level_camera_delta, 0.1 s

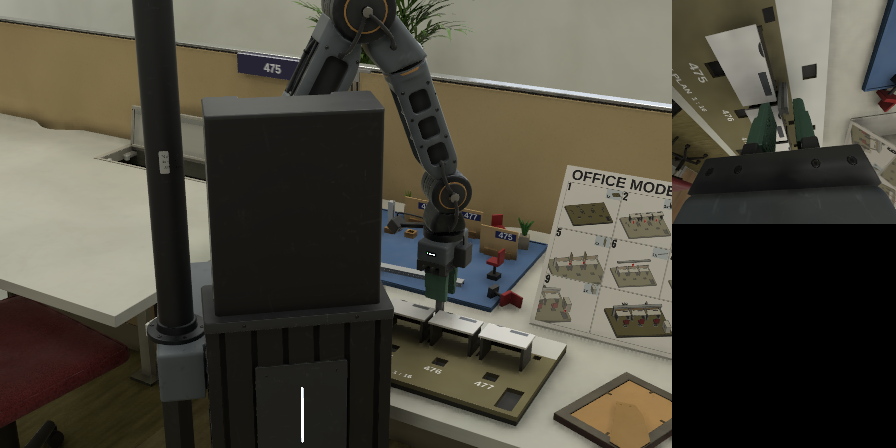R 184 711 1396, 0 100 1, 51 -1 86, 24. Base. Camera 812, 0 39 92, 100 0 0

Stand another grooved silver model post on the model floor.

R499474517500500500500 B500500500
